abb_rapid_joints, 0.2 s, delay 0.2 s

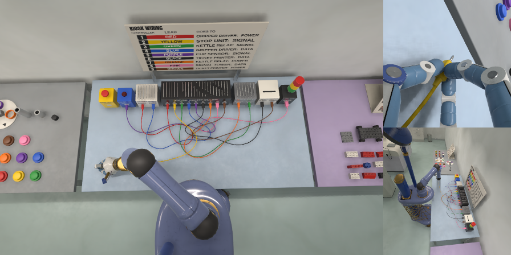R joints -43 56 11 111 -46 -38 65, 311 526 38, -1 81 -59, 86 31 40, 5, tips 0 -13 145, 4 2 141, -11 9 145. Torso joints 591. Base. Camera 189 39 1264, 26 0 -97, -3 -100 0
MoveAbsJ [-42.7,56.2,10.7,110.6,-46.5,-38.1,64.5], vmax, fine, tool0;
g_MoveTo 5.4;
Set_thumb [0.0,-12.8,144.8];
Set_index [4.5,2.2,141.5];
Set_middle [-11.1,8.9,145.4];
Set_torso [590.7];
Set_base [0.0,0.0,0.0];

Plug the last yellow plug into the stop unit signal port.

MoveAbsJ [-49.4,48.2,6.0,116.6,-19.8,-39.7,60.5], vmax, fine, tool0;
g_MoveTo 0.0;
Set_thumb [0.0,1.4,136.2];
Set_index [-5.9,-3.7,134.0];
Set_middle [6.1,-5.8,132.3];
